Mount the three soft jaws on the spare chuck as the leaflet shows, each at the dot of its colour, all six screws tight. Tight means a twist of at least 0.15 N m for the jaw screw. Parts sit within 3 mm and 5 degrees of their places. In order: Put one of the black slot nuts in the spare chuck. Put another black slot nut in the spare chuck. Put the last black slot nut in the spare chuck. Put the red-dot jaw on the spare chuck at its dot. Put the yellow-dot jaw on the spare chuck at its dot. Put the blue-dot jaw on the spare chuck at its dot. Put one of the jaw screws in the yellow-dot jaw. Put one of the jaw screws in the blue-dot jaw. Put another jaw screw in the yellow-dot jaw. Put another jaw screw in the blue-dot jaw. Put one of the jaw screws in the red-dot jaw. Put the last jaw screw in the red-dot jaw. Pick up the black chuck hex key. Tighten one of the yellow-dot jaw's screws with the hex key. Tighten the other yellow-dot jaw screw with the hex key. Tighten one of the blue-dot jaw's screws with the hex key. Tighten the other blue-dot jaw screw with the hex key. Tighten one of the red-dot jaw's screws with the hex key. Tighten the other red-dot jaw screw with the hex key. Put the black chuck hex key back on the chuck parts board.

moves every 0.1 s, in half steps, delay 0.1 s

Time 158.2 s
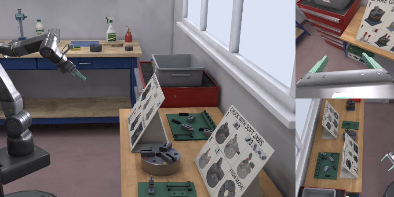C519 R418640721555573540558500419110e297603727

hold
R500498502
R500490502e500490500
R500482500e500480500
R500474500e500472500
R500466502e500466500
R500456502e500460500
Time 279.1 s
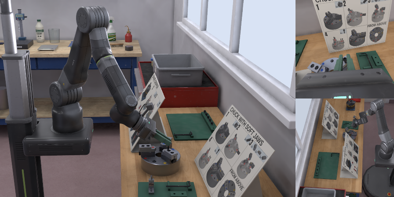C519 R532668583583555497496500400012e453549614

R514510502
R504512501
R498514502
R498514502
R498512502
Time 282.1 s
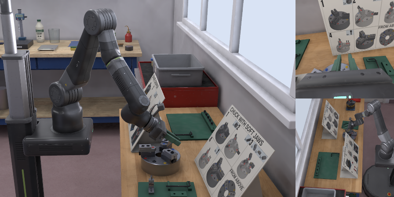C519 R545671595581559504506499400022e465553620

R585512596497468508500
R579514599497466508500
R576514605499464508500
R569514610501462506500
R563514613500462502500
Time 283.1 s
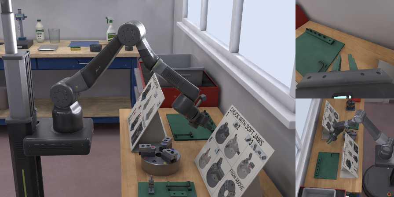C519 R582680653557564552567501426022e493570642

R525512628507468491500
R522514624509472491500
R521520614507478493500
R516522589505486495500
R510522561503492496500
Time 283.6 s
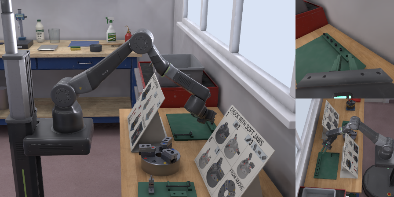C519 R590685686545557569584500445022e502580655

R504514530
hold
hold
hold
hold
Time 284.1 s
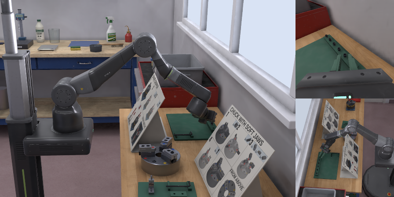C519 R591687691544556570585500447022e504582656

hold
R498498498
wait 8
R509506519
R519514534
R517518534
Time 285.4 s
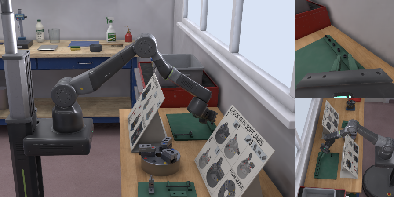C519 R592688694544556571585500447022e504583657

R509516519
R503512508
R500508502
hold
hold
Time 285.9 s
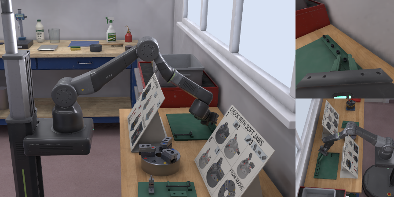C519 R595692697544556570585500447022e507588660

hold
R498498500500500500478
hold
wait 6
R498490500
R498480500
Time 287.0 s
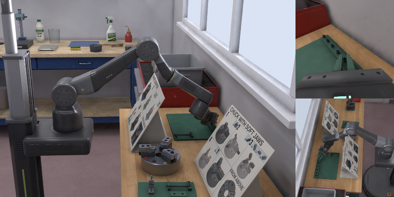C519 R595692697544556570585500447012e507587660

R498466500
R497458494
R495456464500504500500
R491460429498508502500
R489464397498512502500
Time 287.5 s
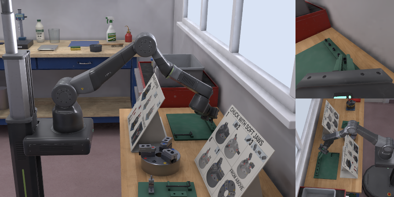C519 R594683692545556569584500445012e502580656

R486472379498518502500
R485478371498522502500
R483478371498524500500
R477480372498526500500
R468480375498526500500
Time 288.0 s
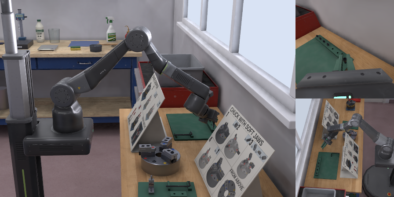C519 R590676659557557559572500431012e494571641

R450480381498526500500
R435478391500526498500
R419476404502524498500
R405478418502520498500
R393480435502516498500
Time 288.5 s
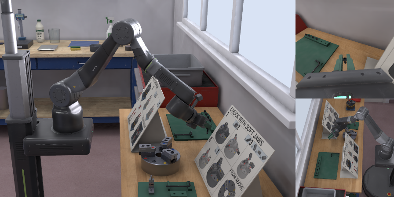C519 R576671632569557545555500417012e483563630

R386480448502512498500
R380480459
R377484468500502500500
R377488472
R382492473
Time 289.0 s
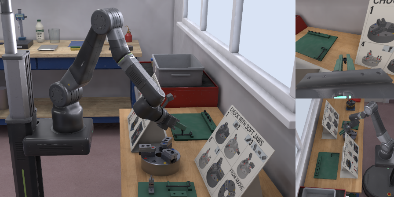C519 R541666617574555538546500411012e460550622

R404502478
R434510486
R465508494
hold
hold
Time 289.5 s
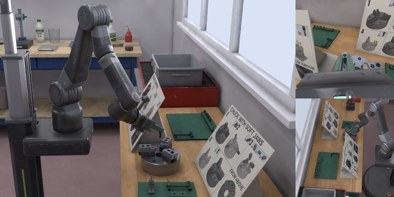C519 R523667612574555539547500412012e454548619

hold
hold
hold
R499500504
hold
hold
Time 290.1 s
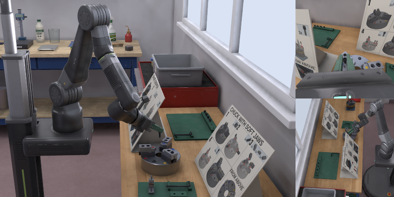C519 R523667613574555539547500412012e454548619

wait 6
R515500510
R531502520
R538504525
R533506524
R522508515
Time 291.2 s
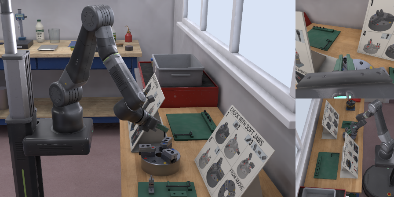C519 R529668616573555539547500412012e457549620

R511508509
R504512503
R500516502
R498514502
R496510502
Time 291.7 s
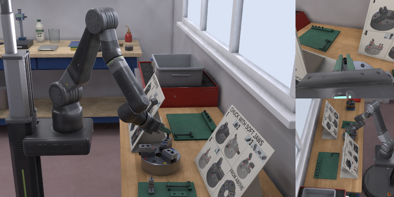C519 R532672618574555539547500412012e462552619

R496506502
hold
hold
hold
R498506502
R498514502
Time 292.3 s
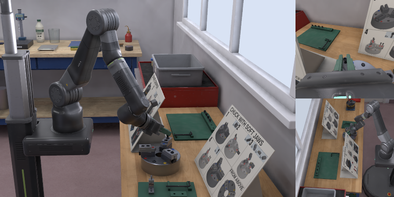C519 R532673618574555539547500412012e462552618

R500514502
R500510502
R498506502
hold
hold
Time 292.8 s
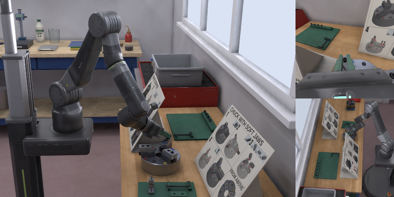C519 R532676618574555539547500412012e464554616

hold
R498498502500500500510
hold
hold
hold
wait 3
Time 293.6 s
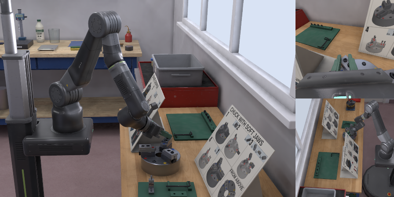C519 R532676618574555539547500412022e464554616

hold
R494484499
R498470500
R528470511
R568480523
R601494535
R621504543
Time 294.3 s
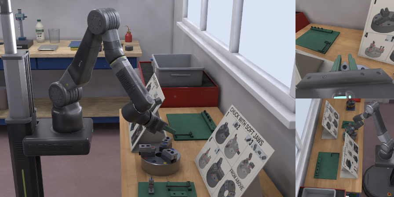C519 R541671620573555539547500412022e467553623

R627510546498496500500
R624514551498490500500
R617516563498484502500
R607518577498480502500
R591518597498478500500
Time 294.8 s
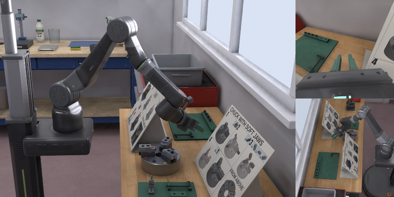C519 R572674632569557544554500416022e483562630

R571518614498474500500
R549516627498472500500
R528516636500472500500
R510516640502474498500
R500516639504474498500
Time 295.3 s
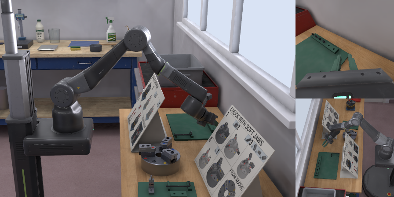C519 R590679663556558559572500431022e497573644

R495516636504476498500
R493522630504480498500
R495526603502488498500
R495526571502494498500
R496514535
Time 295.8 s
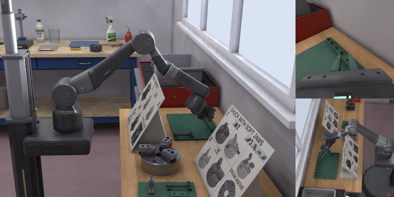C519 R590686699544556570584500446022e503581662

hold
hold
hold
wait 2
R500498498
hold
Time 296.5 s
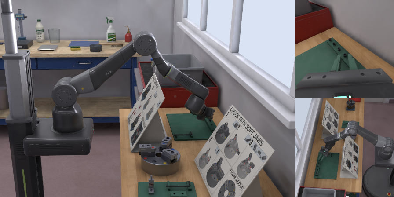C519 R590687702544555571585500447022e504582662

R498498498
hold
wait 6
R509506519
R519514536
R517518534
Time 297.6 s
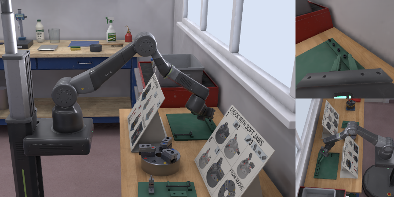C519 R592689704544555571585500447022e504583663

R509516519
R503512508
R500508502
hold
hold
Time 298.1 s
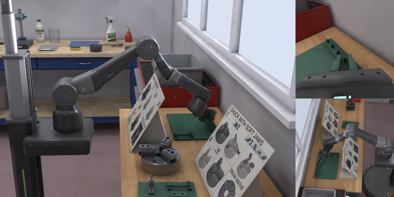C519 R594692708544555571585500447022e507587666

hold
R498498500500500500478
hold
hold
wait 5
R498490498
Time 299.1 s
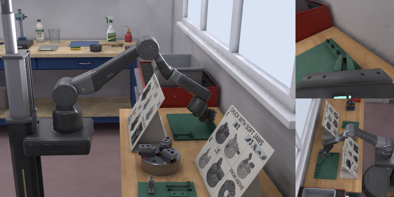C519 R594692708544555571585500447012e507587666

R498478498
R498466500
R497458494
R495456462498504502500
R494462422497510504500
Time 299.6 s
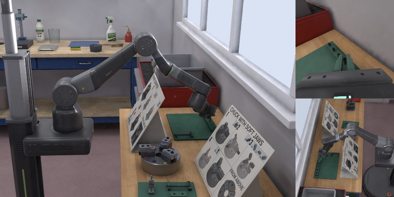C519 R594684705545556570584500446012e503581664

R494468388495516507500
R491474370491522509500
R490480362491528511500
R490484362491532509500
R488484360491534509500
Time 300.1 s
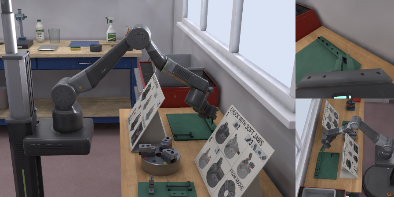C519 R591678671554564555570503429012e496571651

R482484361491538507500
R468484365493540505500
R457482368492540503500
R443480374494542501500
R430480382496542499500
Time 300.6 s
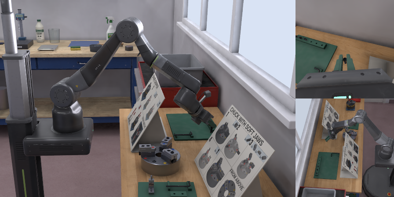C519 R582673634567569529540500408012e485561640

R415482392498542496500
R405482401497540494500
R396480411499538490500
R389480420501538490500
R384482428501534490500
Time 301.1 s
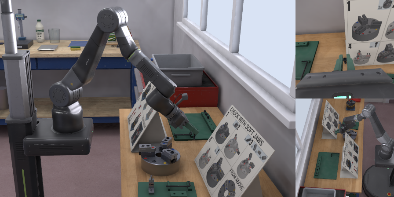C519 R555668608577564501503498400012e466550631

R382484433500530488500
R383486435500526486500
R387490438502522488500
R409500451501514492500
R435508466499508496500
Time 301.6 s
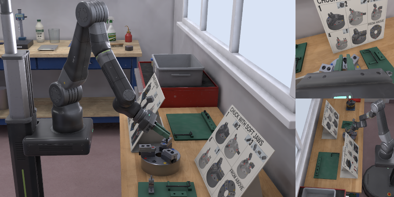C519 R526666592581556484481500402012e449545621

R465508482500504498500
hold
hold
hold
hold
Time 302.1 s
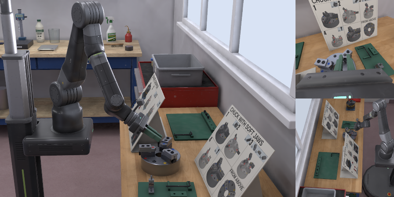C519 R521667589582555483479500402012e448545618

hold
R499500504
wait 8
R518500500
R536502495
R546504494
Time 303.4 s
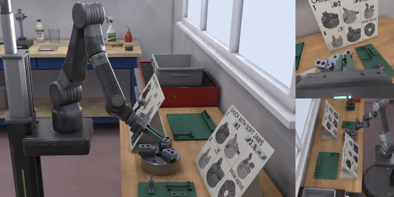C519 R525667589582555483479500402012e450546618

R542506495
R528508496
R514510498
R502512500
R498514502
